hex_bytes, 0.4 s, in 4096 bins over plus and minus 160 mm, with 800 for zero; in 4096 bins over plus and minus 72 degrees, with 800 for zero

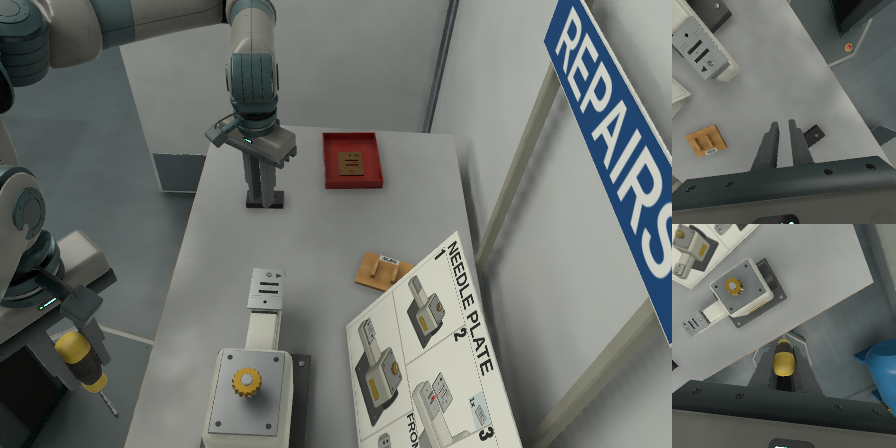R -260 578 285, 0 100 0, -65 0 -76, 29. L -107 738 711, 0 100 -1, -85 0 52, 19. Base. Camera 870, 3 75 66, 100 -4 0

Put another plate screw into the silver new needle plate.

7FE7FD7FF800800800FFF6579809358058026A8DAA800800800
